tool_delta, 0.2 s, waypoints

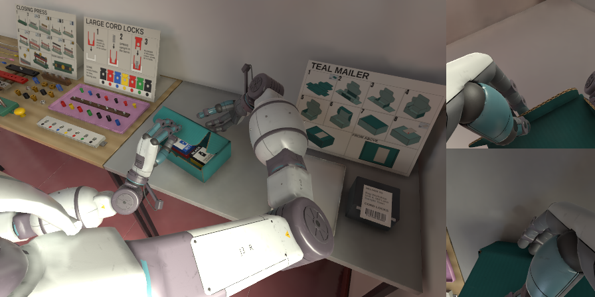R -79 638 707, -96 27 -11, 21 89 41, 79, tips 21 8 153, 30 108 155, 6 108 154. L -167 574 593, 59 1 81, 3 100 -3, 0, tips 22 -49 153, 30 -68 154, 6 -69 153. Base. Camera 1548, -2 74 67, 100 3 0

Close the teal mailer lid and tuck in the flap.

R500499501501500501497t500500500i500500500m500493499 L499505503492500500501t502490497i499511496m500503499 B500500500
